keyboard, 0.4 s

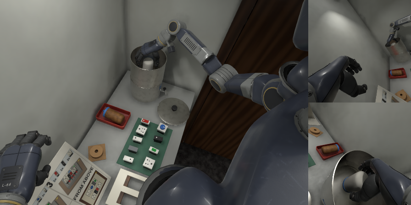R 32 692 735, 0 100 0, -100 0 -4, 73, tips 15 3 124, 22 90 125, 4 91 126, -12 91 122, -28 92 108. L -209 454 158, -9 86 50, 15 51 -85, 43, tips 15 -18 124, 21 -76 125, 4 -76 125, -13 -77 122, -27 -79 110. Base. Camera 1638, 7 81 58, 100 -9 0

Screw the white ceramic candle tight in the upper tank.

R> x16 thumb 0 5 0 index 0 -7 0 middle 0 -7 0 ring 0 -6 0 little 0 -8 0
